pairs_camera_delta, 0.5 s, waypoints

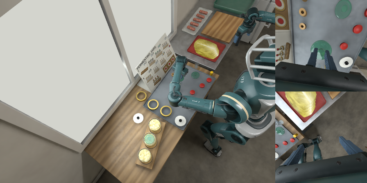R 769 -399 1361, 16 47 87, 87 -48 10, 110. L 333 -119 1459, 16 47 87, 75 51 -41, 23. Base. Camera 1400, -16 -47 -87

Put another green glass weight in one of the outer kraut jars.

R: position x=+0 y=+0 z=+0 rotation rx=+0.1 ry=+0.0 rz=+0.0 | L: position x=-104 y=+141 z=-100 rotation rx=-0.4 ry=+0.2 rz=-0.1 grip=-8 | base forward=+0 left=+0 turn_left=+0.0
